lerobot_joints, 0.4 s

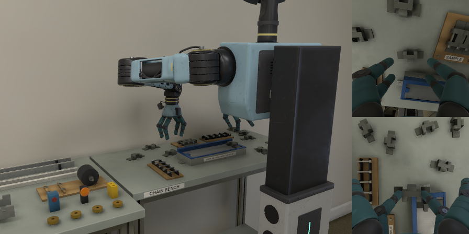R joints 79 44 -95 111 70 -102 -110, 421 -219 109, 0 -37 -93, -100 3 -1, 112, tips 19 -92 115, 19 92 115, -19 29 133, -19 -24 134. L joints 84 30 -99 93 -96 78 -17, 478 96 92, 0 0 -100, 16 -99 0, 61, tips 19 39 131, 19 -39 131, -19 -39 131, -19 39 131. Torso joints 771. Base. Camera -739 828 483, 83 -51 -22, -52 -85 1
{"right_j1.pos": 79.3, "right_j2.pos": 43.9, "right_j3.pos": -95.1, "right_j4.pos": 111.3, "right_j5.pos": 70.2, "right_j6.pos": -101.6, "right_j7.pos": -109.9, "right_grip.pos": 100, "right_thumb_x.pos": 18.6, "right_thumb_y.pos": -92.1, "right_thumb_z.pos": 115.3, "right_index_x.pos": 18.6, "right_index_y.pos": 91.8, "right_index_z.pos": 115.0, "right_middle_x.pos": -18.6, "right_middle_y.pos": 29.0, "right_middle_z.pos": 133.0, "right_ring_x.pos": -18.6, "right_ring_y.pos": -23.8, "right_ring_z.pos": 133.6, "left_j1.pos": 84.1, "left_j2.pos": 30.3, "left_j3.pos": -99.3, "left_j4.pos": 93.2, "left_j5.pos": -96.1, "left_j6.pos": 78.1, "left_j7.pos": -16.9, "left_grip.pos": 55, "left_thumb_x.pos": 18.6, "left_thumb_y.pos": 38.8, "left_thumb_z.pos": 130.9, "left_index_x.pos": 18.6, "left_index_y.pos": -38.8, "left_index_z.pos": 130.7, "left_middle_x.pos": -18.6, "left_middle_y.pos": -38.8, "left_middle_z.pos": 130.7, "left_ring_x.pos": -18.6, "left_ring_y.pos": 38.6, "left_ring_z.pos": 130.6, "t1.pos": 771.2, "forward.pos": 0.0, "left.pos": 0.0, "turn_left.pos": 0.0}

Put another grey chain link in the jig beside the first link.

{"right_j1.pos": 76.9, "right_j2.pos": 34.9, "right_j3.pos": -96.3, "right_j4.pos": 115.2, "right_j5.pos": 70.8, "right_j6.pos": -103.8, "right_j7.pos": -97.8, "right_grip.pos": 100, "right_thumb_x.pos": 18.6, "right_thumb_y.pos": -92.2, "right_thumb_z.pos": 114.7, "right_index_x.pos": 18.6, "right_index_y.pos": 91.8, "right_index_z.pos": 115.5, "right_middle_x.pos": -18.6, "right_middle_y.pos": 14.3, "right_middle_z.pos": 130.1, "right_ring_x.pos": -18.6, "right_ring_y.pos": -9.5, "right_ring_z.pos": 130.1, "left_j1.pos": 84.4, "left_j2.pos": 30.4, "left_j3.pos": -99.2, "left_j4.pos": 93.4, "left_j5.pos": -95.9, "left_j6.pos": 78.3, "left_j7.pos": -16.9, "left_grip.pos": 56, "left_thumb_x.pos": 18.6, "left_thumb_y.pos": 39.2, "left_thumb_z.pos": 130.6, "left_index_x.pos": 18.6, "left_index_y.pos": -39.2, "left_index_z.pos": 130.7, "left_middle_x.pos": -18.6, "left_middle_y.pos": -39.2, "left_middle_z.pos": 130.7, "left_ring_x.pos": -18.6, "left_ring_y.pos": 39.0, "left_ring_z.pos": 130.6, "t1.pos": 768.8, "forward.pos": 0.0, "left.pos": 0.0, "turn_left.pos": 0.0}
